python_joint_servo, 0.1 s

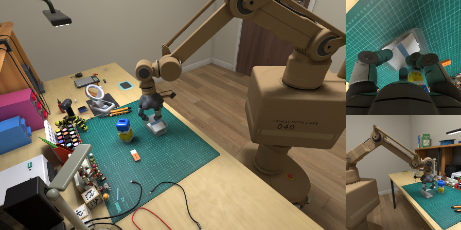R joints 73 63 128 5 93 -57, 246 -643 820, 7 7 -100, 96 -27 5, 38, tips 0 -35 119, 14 8 111, -32 18 120. Torso joints 80. Camera 881 -394 1327, -77 -20 -60, -19 98 -7
arm.servo_j([1.274, 1.092, 2.233, 0.087, 1.616, -1.001])
arm.gripper.move(0.038)
arm.move_thumb(0.000, -0.035, 0.119)
arm.move_index(0.014, 0.008, 0.111)
arm.move_middle(-0.032, 0.018, 0.120)
torso.move(0.080)

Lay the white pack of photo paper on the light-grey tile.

arm.servo_j([1.274, 1.110, 2.245, 0.086, 1.616, -1.000])
arm.gripper.move(0.023)
arm.move_thumb(0.000, -0.020, 0.111)
arm.move_middle(-0.011, 0.006, 0.107)
